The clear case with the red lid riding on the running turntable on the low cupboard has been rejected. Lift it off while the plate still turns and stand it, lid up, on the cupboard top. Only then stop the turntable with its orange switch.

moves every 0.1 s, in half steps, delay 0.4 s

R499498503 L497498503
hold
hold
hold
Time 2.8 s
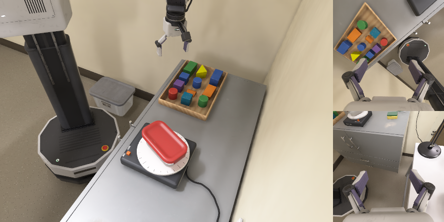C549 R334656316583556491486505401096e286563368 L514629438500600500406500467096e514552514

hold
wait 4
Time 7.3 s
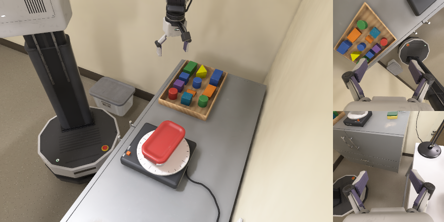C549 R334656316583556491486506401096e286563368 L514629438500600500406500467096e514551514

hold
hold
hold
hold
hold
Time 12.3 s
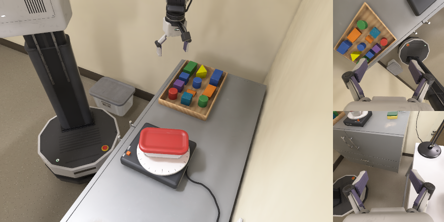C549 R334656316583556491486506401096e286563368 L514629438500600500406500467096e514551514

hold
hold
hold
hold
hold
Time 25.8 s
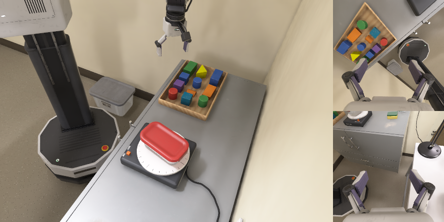C549 R334656316583556491486506401096e286563368 L514629438500600500406500467096e514551514

hold
hold
hold
hold
hold
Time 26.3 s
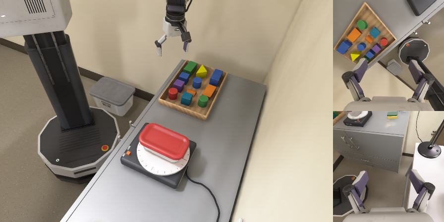C549 R334656316583556491486506401096e286563368 L514629438500600500406500467096e514551514

hold
hold
hold
hold
hold
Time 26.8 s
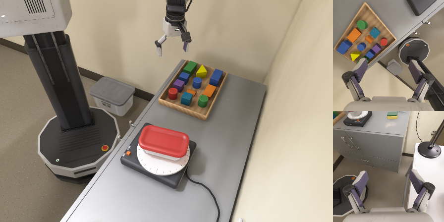C549 R334656316583556491486506401096e286563368 L514629438500600500406500467096e514551514

hold
hold
hold
hold
hold
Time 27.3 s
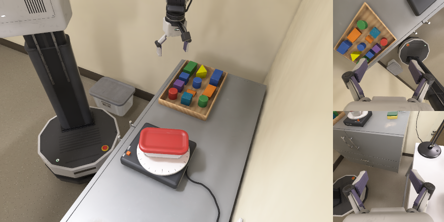C549 R334656316583556491486506401096e286563368 L514629438500600500406500467096e514551514

hold
hold
hold
hold
hold
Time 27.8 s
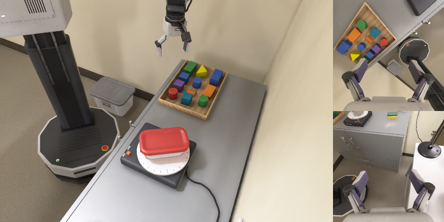C549 R334656316583556491486506401096e286563368 L514629438500600500406500467096e514551514

hold
hold
hold
hold
hold
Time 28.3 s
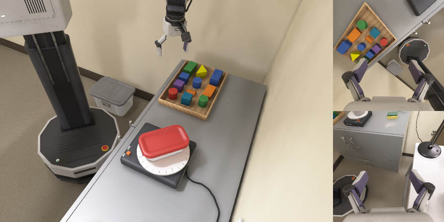C549 R334656316583556491486506401096e286563368 L514629438500600500406500467096e514551514

hold
hold
hold
hold
hold
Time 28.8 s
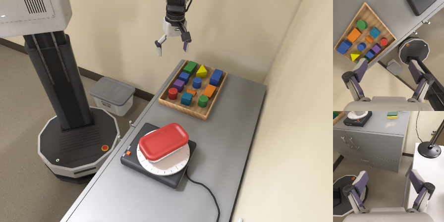C549 R334656316583556491486506401096e286563368 L514629438500600500406500467096e514551514

hold
hold
hold
hold
hold
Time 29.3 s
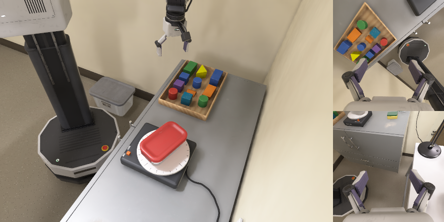C549 R334656316583556491486506401096e286563368 L514629438500600500406500467096e514551514

hold
hold
hold
hold
hold
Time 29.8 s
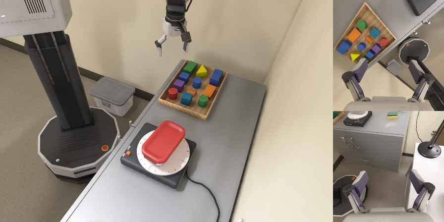C549 R334656316583556491486506401096e286563368 L514629438500600500406500467096e514551514

hold
hold
hold
hold
hold
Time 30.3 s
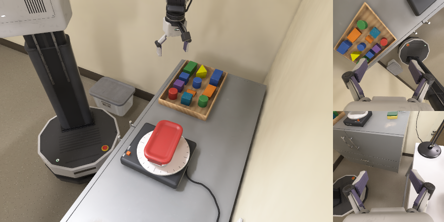C549 R334656316583556491486506401096e286563368 L514629438500600500406500467096e514551514

hold
hold
hold
hold
hold
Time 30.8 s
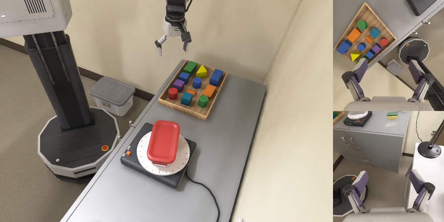C549 R334656316583556491486506401096e286563368 L514629438500600500406500467096e514551514

hold
hold
hold
hold
hold
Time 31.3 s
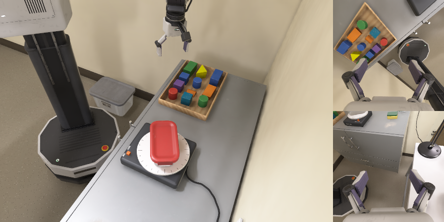C549 R334656316583556491486506401096e286563368 L514629438500600500406500467096e514551514

hold
hold
hold
hold
hold
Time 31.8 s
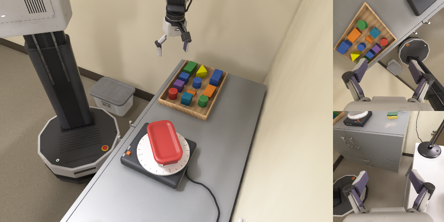C549 R334656316583556491486506401096e286563368 L514629438500600500406500467096e514551514

hold
hold
hold
hold
hold
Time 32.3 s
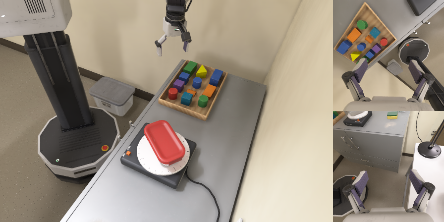C549 R334656316583556491486506401096e286563368 L514629438500600500406500467096e514551514

hold
hold
hold
hold
L491512484496498506500
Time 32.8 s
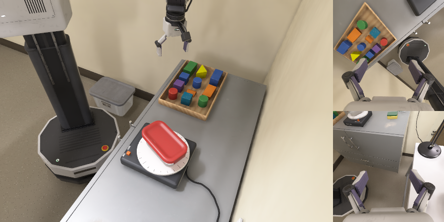C549 R334656316583556491486506401096e286563368 L514629438500600500406500467096e514551514

L481526463491496515500
L469542437488492521500
L463552420485490525500
L460560413482488524500
L459562411481488522500
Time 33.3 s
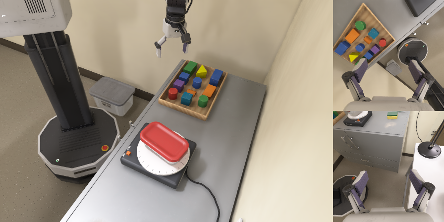C549 R334656316583556491486505401096e286563368 L513630437498600499406498466096e513550512

L458564414476486515500
L459564420472484506500
L459564431468482497500
L463560444464482488500
L466554454463482482500
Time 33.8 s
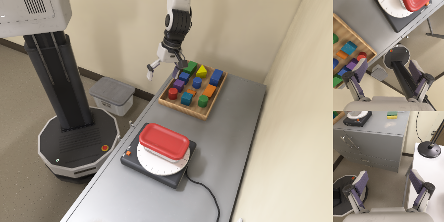C549 R334657316582556491486506401096e286563368 L504646416479597487412475460096e508539483

L467548462464482479500
L467544467466482478500
L470540472469482477500
L470534474477480473500
L475532479486476469500
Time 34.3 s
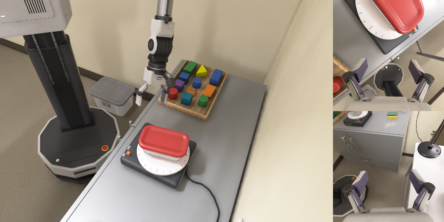C549 R334656316583556491486505401096e286563368 L494662399489591459416470455096e502542461

L478528481494474468500
L478524481498474468500
L481522482498476468500
R499498503 L484520485497476469500
L486518489497480475500
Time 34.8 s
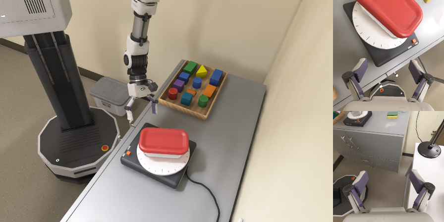C549 R334656316583556491486505401096e286563368 L487672392518581444419480445096e489550436

L489512494498486481500
L493504499
hold
L501498502499498498500
hold
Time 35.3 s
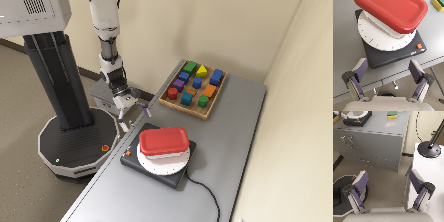C549 R334657316583556491486506401096e286563368 L483677387547572449428498430096e461559414

L501500502500500500500
hold
hold
hold
hold
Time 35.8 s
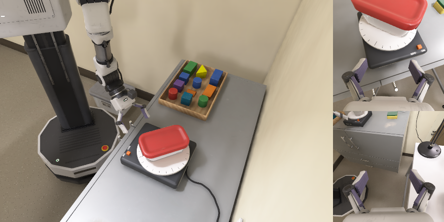C549 R334657316583556491486506401096e286563368 L482678387551570450430500429096e455561411

hold
hold
hold
hold
hold
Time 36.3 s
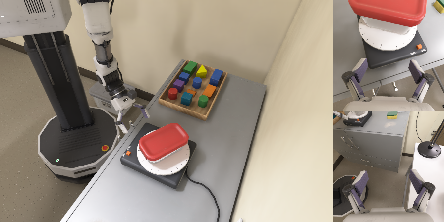C549 R334657316583556491486506401096e286563368 L482678387550571450430500429096e456561412

hold
hold
hold
hold
hold
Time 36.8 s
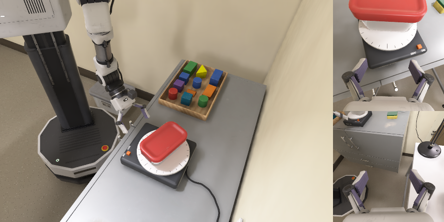C549 R334657316583556491486506401096e286563368 L482678387550571450430500429096e456561412

hold
hold
hold
hold
hold
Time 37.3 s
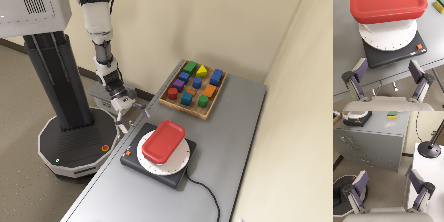C549 R334657316583556491486506401096e286563368 L482678387550571450430500429096e456561412

hold
hold
hold
hold
hold
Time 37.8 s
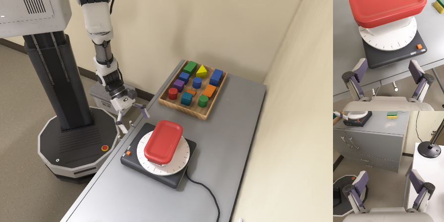C549 R334657316583556491486506401096e286563368 L482678387550571450430500429096e456561412

hold
hold
hold
hold
hold
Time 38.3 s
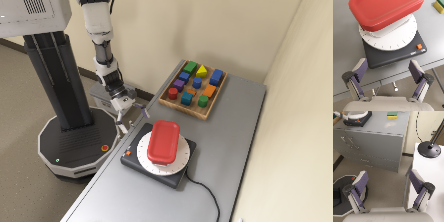C549 R334657316583556491486506401096e286563368 L482678387550571450430500429096e456561412

hold
hold
hold
hold
hold
